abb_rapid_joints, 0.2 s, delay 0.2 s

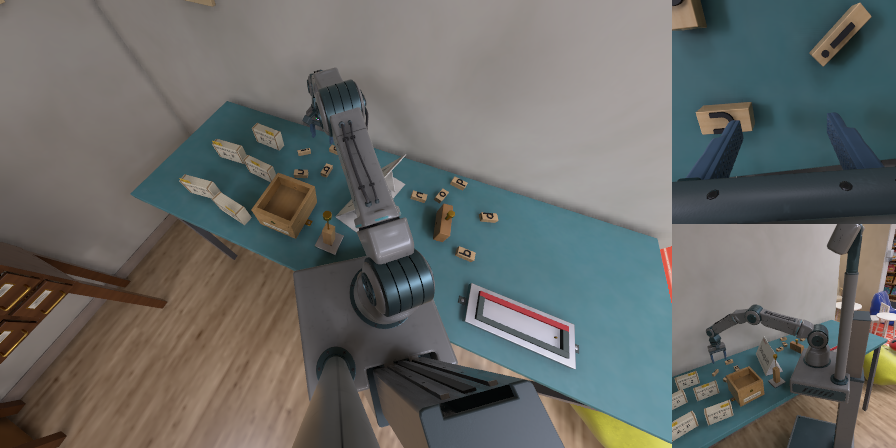R joints -6 67 -8 53 9 61 38, 747 33 58, 0 0 -100, 63 77 0, 76. Torso joints 615. Base. Head -12 63. Camera -15 137 746, 44 -9 -89, -21 -98 0
MoveAbsJ [-6.2,66.9,-8.1,52.9,8.8,60.5,37.9], vmax, fine, tool0;
g_MoveTo 76.0;
Set_torso [615.3];
Set_base [0.0,0.0,0.0];
Set_head [-12.1,63.1];

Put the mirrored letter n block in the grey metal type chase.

MoveAbsJ [-5.0,64.3,-8.0,58.3,8.7,57.8,36.1], vmax, fine, tool0;
Set_head [-12.0,62.9];
